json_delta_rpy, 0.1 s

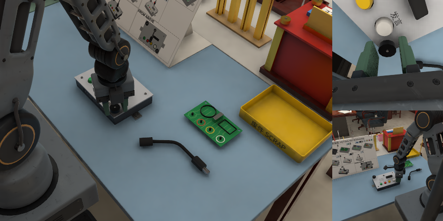R 353 82 58, 0 0 -100, 93 -38 0, 36. Base. Camera 10 -482 787, 45 48 -75, 76 -65 4

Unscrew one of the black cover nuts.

{"arm": {"position": {"x": -0.1, "y": 0.0, "z": 0.0}, "rotation": {"roll": 0.0, "pitch": -0.2, "yaw": -11.7}}}
